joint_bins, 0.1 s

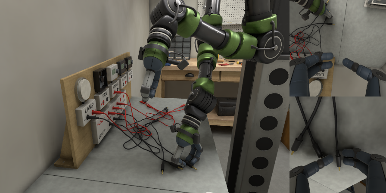R joints -81 21 41 -40 -30 -117, 190 294 799, -3 7 -100, -66 -75 -3, 19, tips 0 -18 128, 12 18 129, -12 18 131. L joints 28 -24 137 -30 -83 -117, 315 389 1075, 22 0 -97, 0 100 0, 20, tips 0 19 129, 12 -18 130, -12 -18 130. Torso joints 809. Base. Camera 225 874 1252, 18 -93 -33, -98 -18 -2

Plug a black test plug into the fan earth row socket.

128 128 128 128 128 128 41 128 128 128 128 128 128 128 128 128 128 128 128 128 128 128 41 128 128 128 128 128 128 128 128 128 128 128 128 128
